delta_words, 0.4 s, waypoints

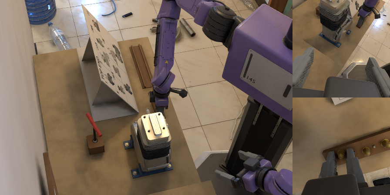R 126 1564 1096, 0 100 0, -9 0 100, 20. L 313 1227 664, -53 59 61, 75 0 66, 94. Base. Camera 1592, 4 80 60, 100 -5 0

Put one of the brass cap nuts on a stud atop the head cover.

R tipaway 0 close 3 L down 1 B500500500
